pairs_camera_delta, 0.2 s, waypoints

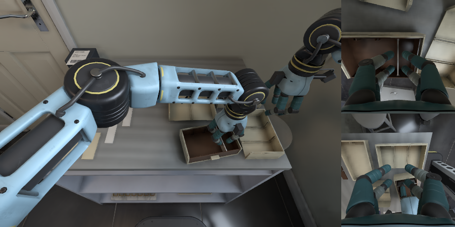R 302 -22 483, 0 60 80, 0 80 -60, 27, tips 18 -22 131, 19 22 131, -19 22 131, -19 -22 131. L 172 76 542, 0 60 80, 98 -15 12, 15, tips 19 15 131, 19 -16 131, -19 -16 131, -19 16 131. Base. Head 0 53. Camera 531, 0 -60 -80

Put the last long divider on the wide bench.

R: position x=+0 y=+0 z=+0 rotation rx=-0.4 ry=-0.2 rz=+0.2 grip=-1 thumb thumb_x=+0 thumb_y=+0 thumb_z=+0 middle middle_x=+0 middle_y=+0 middle_z=+0 ring ring_x=+0 ring_y=+0 ring_z=+0 | L: position x=+0 y=+5 z=+7 rotation rx=+0.0 ry=+0.0 rz=+0.0 grip=+1 index index_x=+0 index_y=+0 index_z=+0 middle middle_x=+0 middle_y=-1 middle_z=+0 ring ring_x=+0 ring_y=+0 ring_z=+0 | base forward=+1 left=-1 turn_left=+0.0 | head pan=-0.3 tilt=-0.1
